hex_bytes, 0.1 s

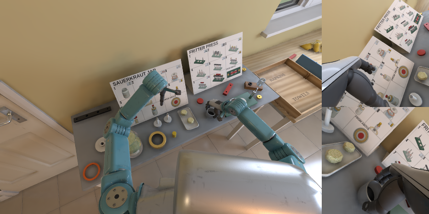R 284 814 480, -1 100 0, -43 0 90, 50, tips 15 13 124, 21 78 125, 3 78 125. L -14 592 462, 0 100 0, -5 0 -100, 96, tips 15 12 123, 21 -106 124, 4 -106 125. Base. Camera 846, -3 84 54, 100 4 0

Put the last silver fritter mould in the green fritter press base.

8027FE779800800800A04800800800800800800800800800800800800800800800000800800800800800800800800800800800800
